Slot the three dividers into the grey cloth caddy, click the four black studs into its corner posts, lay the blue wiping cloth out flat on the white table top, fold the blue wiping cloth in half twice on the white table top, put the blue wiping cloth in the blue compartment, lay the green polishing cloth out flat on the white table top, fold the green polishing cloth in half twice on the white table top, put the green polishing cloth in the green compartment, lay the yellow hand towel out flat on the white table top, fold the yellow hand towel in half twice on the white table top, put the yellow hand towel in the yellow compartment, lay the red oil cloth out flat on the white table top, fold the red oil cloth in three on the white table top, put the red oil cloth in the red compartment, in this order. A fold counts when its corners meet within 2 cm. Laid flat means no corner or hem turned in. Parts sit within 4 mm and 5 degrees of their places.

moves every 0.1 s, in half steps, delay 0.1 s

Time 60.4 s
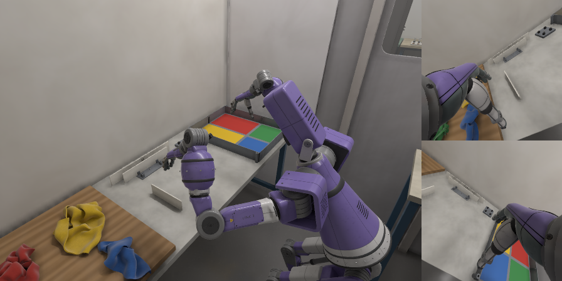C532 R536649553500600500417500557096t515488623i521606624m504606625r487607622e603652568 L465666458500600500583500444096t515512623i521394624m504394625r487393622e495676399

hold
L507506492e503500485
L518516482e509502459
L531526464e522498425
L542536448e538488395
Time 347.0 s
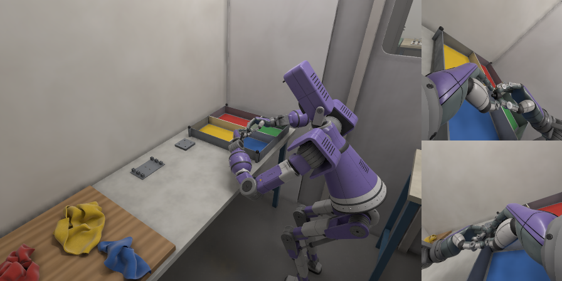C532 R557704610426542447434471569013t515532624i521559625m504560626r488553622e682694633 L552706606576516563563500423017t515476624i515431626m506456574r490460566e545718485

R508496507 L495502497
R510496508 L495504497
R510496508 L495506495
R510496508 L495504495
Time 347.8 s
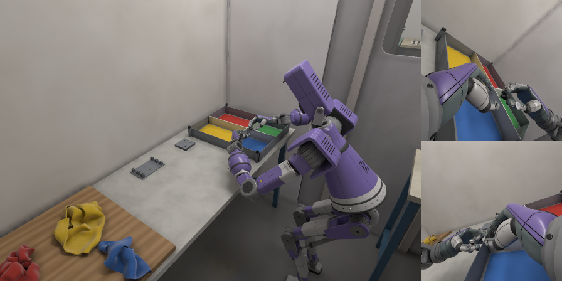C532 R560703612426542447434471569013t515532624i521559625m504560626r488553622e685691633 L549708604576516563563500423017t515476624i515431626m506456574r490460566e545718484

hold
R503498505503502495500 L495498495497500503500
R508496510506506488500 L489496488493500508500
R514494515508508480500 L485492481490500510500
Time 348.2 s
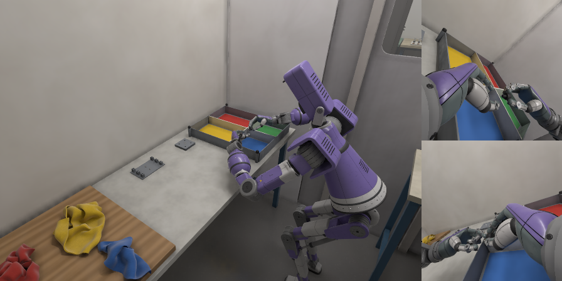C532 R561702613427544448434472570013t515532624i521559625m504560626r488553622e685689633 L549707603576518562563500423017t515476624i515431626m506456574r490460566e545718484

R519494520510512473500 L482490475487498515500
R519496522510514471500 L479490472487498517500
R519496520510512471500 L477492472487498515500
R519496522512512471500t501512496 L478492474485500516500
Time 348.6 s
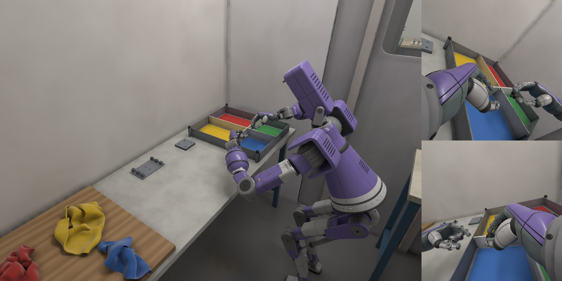C532 R565702618433561458436480574012t515532624i521559625m504560626r488553622e686681635 L545706598573532561564500423017t515476624i515431626m506456574r490460566e540712479

R519498520512512473500t501513496i500494498m500495498 L480490476485500516500
R519500520510514473500t501512496 L479492472487498515500
R519500520510514471500t501513496 L481494471487498517500i500499499
R522498524510512473500t501514496i499493498m500494498 L481494471485498518500
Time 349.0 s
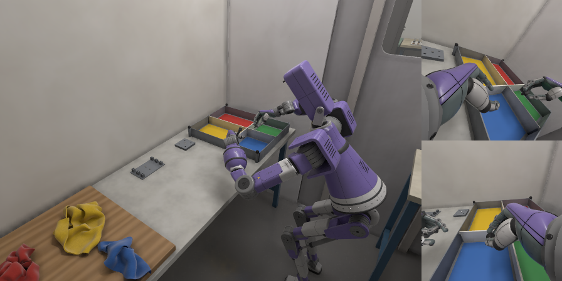C532 R569702623444577470440487579012t515532624i521559625m504560626r488553622e685678636 L540705592567546558565500424017t515476624i515431626m506456574r490460566e537705475

R525498527510510473500 L483494469484498518500t500502500i499498500
R530500532509510475500 L484494465482496518500e487460476
R535500537508508480500t501512496 L483492461478496521500t500504500i500497500
R540502540508508480500t501509498i500494498m501495498 L482490457477494524500i500498500
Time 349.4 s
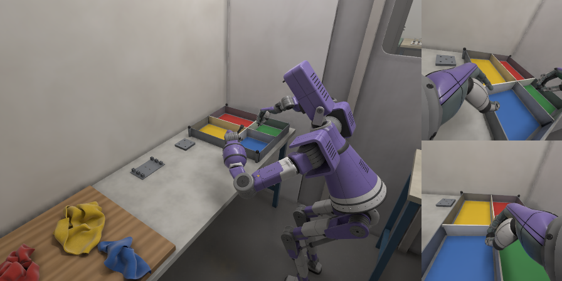C532 R576703630458588480444492583012t515533624i521559626m503560626r488553622e683676637 L535704584558562552567499426020t515478624i515429625m506456574r490460566e534698470

R542504540506508480500 L483490459477494524500i500498500
R542504540506508480500 L483490459476494522500t500502500i500497500
R540506542508508480500 L483490459476494522500t500503500i500497500
R542508542508508480500 L483488459477494524500t500503500i500497500
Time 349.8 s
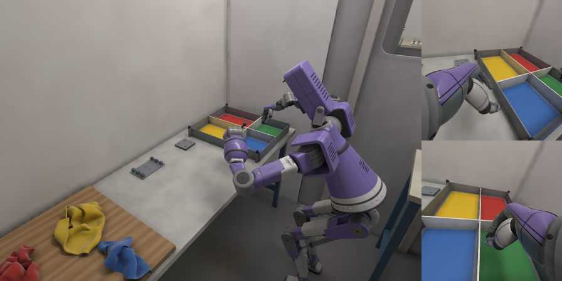C532 R586704639470595487448496585012t516532625i521559626m504560626r488553622e687673636 L531703575544579542571498430024t515480624i515426625m506456574r490460566e532690466

R544508539508508480500 L485488458479494523500t500503500i500498500
R543508537506508480500 L485490460478494521500t500503500i500497500
R543508537506508480500 L485492462476494522500
R545508535506506482500 L486496466480494519500t501503500i500497500
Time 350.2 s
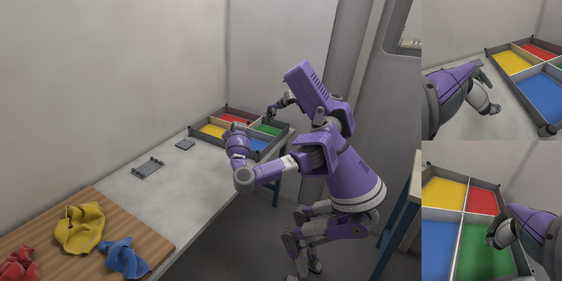C532 R596706648484598493453499588012t516532625i521559626m504560626r488553622e690672635 L527701565527592530575500433029t515484624i515422625m506456574r490460566e531684463

R549508534505502487500 L489498470481494517500
R552506531504500491500 L490498474484496512500t500502500i500498500
R556506532 L489498478488496509500t500502500i500498500
R560510530501498496500 L487498480490496508500
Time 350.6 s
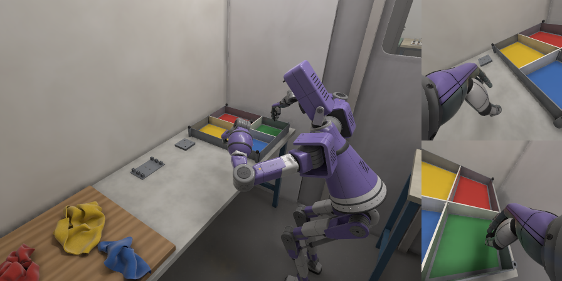C532 R607707655493600497454500589012t516532625i521559626m504560626r488553622e696669632 L524701558516597518577500437033t515486624i515420625m506456574r490460566e531681463

R559510526503498495500 L488498482490496508500t500502500i500498500
R559510524503498495500 L488500482490496508500
R559510524e542478466 L490500482489496507500t500502500i500498500
R559510526502498498500 L492500481489496507500i500499500e500488498
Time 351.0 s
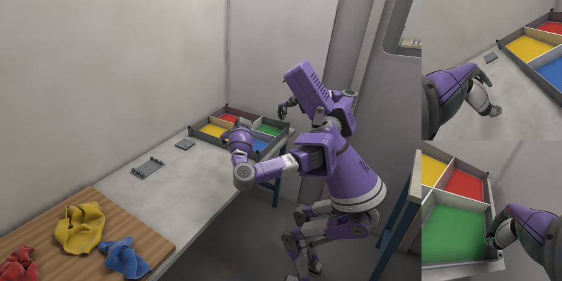C532 R620710661496600498453500588012t516532625i521559626m504560626r488553622e707662625 L521701554509599511579500439036t515488624i515418625m506456574r490460566e531679462

R559510526501498496500 L494500483490496508500t500502500i500499500
R559512524503498495500 L492500481490496508500i500499500
R556514520501498496500t500512496m500494498e530484469 L492500481490496508500
R545510517502498498500t500510497i500495498m500495498 L495498485491496506500i500499500
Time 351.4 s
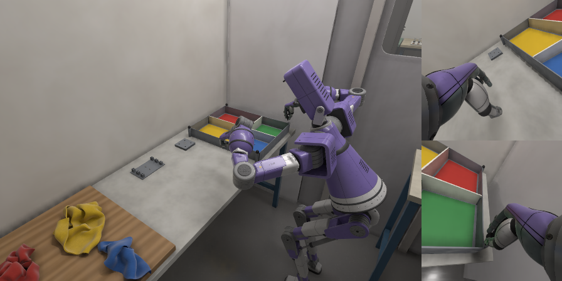C532 R633712666499600499452500588012t516532625i521559626m504560626r488553622e715656618 L519701549503600504581500442038t515490624i515417625m506456574r490460566e531677462

R534506515502498498500 L496500491495498503500
R518504508t500509497 L497500497497498503500
hold
L500500500500500500500
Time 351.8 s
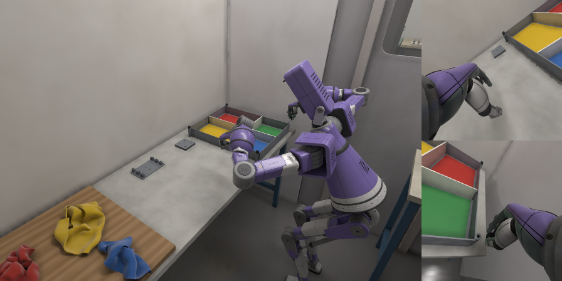C532 R639713669500600500451500587012t515533624i522559625m504560626r488553622e718655614 L518700548500600500582500443039t515490624i515416625m506456574r490460566e530676462

hold
hold
R498500500
R496502499
R493504495
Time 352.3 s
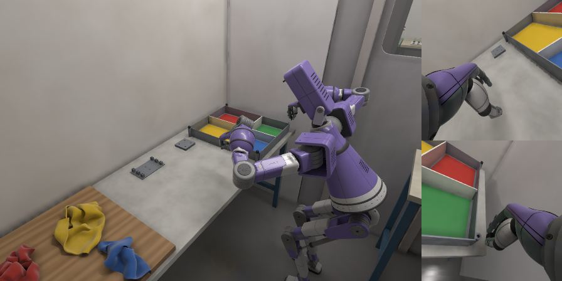C532 R639713669500600500451500587012t515532624i522559625m504560626r488553622e718655614 L518700548500600500582500443039t515490624i515416625m506456574r490460566e530676462

R488504494
R487504495
R488504494
R490506494
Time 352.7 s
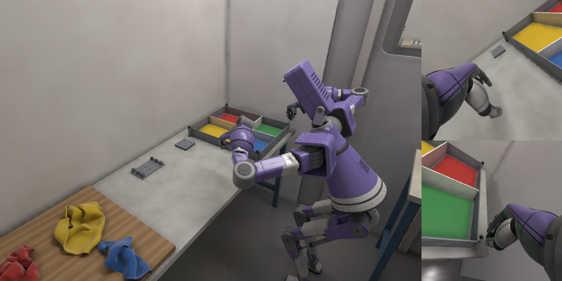C532 R637714668500600500451500587012t515532624i522559625m504560626r488553622e717655615 L518701548500600500582500443039t515490624i515416625m506456574r490460566e530676462

R491506496
R493506497
R496506499
hold
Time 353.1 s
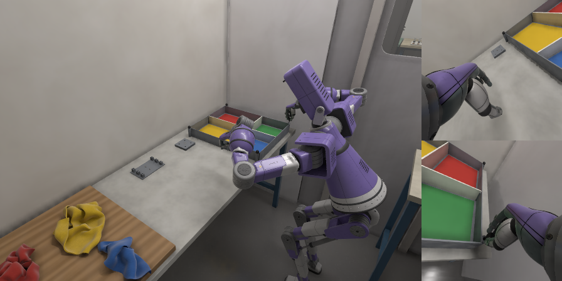C532 R635716667500600500451500587012t515532624i522559625m504560626r488553622e716656616 L518701548500600500582500443039t515490624i515416625m506456574r490460566e530676462

R500502500
hold
hold
R499502496
R497504495
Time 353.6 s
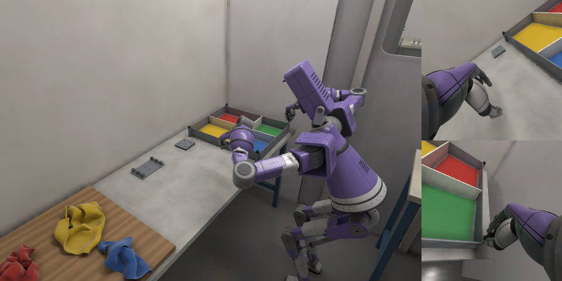C532 R635716667500600500451500587012t515532624i522559625m504560626r488553622e716656616 L518701548500600500582500443039t515490624i515416625m506456574r490460566e530676462

hold
hold
hold
R498500498
R498502498t501509497m501494497
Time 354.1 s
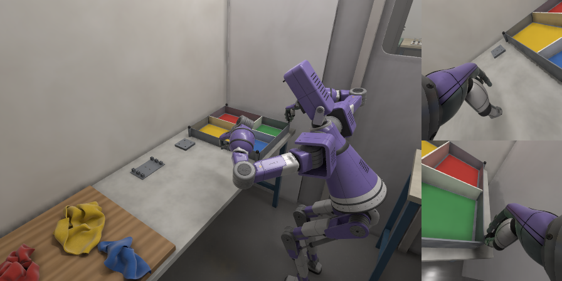C532 R634717666500600500451500587012t515532624i522559625m504560626r488553622e716656617 L518701548500600500582500443039t515490624i515416625m506456574r490460566e530676462

R498504500
R498504500
R500504500
R500504500
